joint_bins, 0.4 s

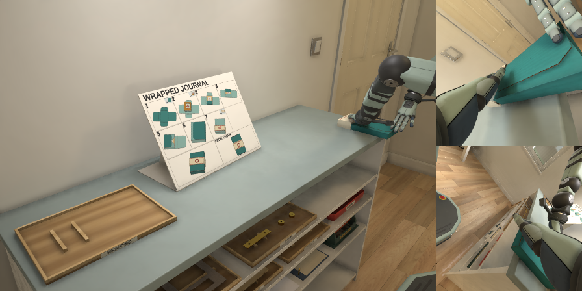R joints 127 22 14 110 -13 -25 -96, 430 -116 872, 0 0 -100, -5 100 0, 24, tips 47 87 63, 23 121 81, 4 126 89, -15 122 82. L joints 105 26 41 97 -3 11 -71, 559 25 855, 19 -21 -96, -63 72 -28, 25, tips 47 -87 62, 22 -120 81, 4 -129 85, -15 -122 81. Torso joints 710. Base. Camera -64 1372 1397, 68 -61 -40, -67 -75 0

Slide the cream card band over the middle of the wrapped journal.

127 128 127 128 128 128 127 76 128 128 128 128 128 128 128 128 128 128 129 127 128 128 128 128 128 128 128 31 128 128 128 128 128 128 128 128 128 128 128 128 128 128 128 128
